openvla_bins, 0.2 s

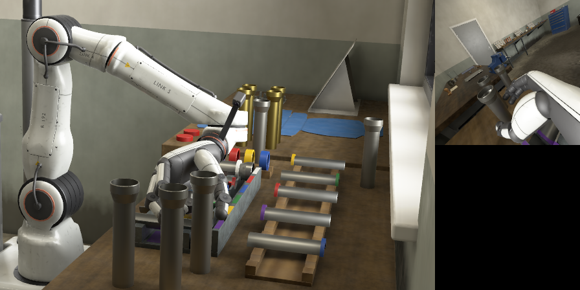R -33 118 1266, 27 66 -70, -94 3 -33, 58, tips 21 27 176, 34 106 178, 9 106 178, -14 57 94, -30 56 85. Camera 495, 5 -97 -23

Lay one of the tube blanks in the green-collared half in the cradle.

131 131 121 128 128 128 108 128 128 128 128 128 128 128 128 128 128 128 128 128 128 128
